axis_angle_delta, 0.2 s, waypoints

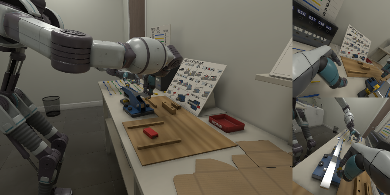R 676 -202 107, -19 2 -98, -27 96 7, 3, tips 20 40 153, 24 72 155, 9 56 79. L 626 165 83, 15 -88 -45, -98 -17 0, 34, tips 21 -20 153, 21 -95 154, 9 -55 93. Camera 534 -1143 385, 14 95 -30, 99 -14 0

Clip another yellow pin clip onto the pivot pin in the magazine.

right position: -0.2 -0.1 -0.5; rotation: 0.23 -0.96 -0.15 0.1; gripper: 0.0; thumb: 0.1 0.8 -0.2; index: 0.1 -0.8 -0.2; middle: 0.0 0.0 0.0
left position: 0.0 0.0 0.0; gripper: 3.5; thumb: 0.0 0.0 0.0; index: -0.1 0.0 0.0; middle: 0.0 0.0 0.0
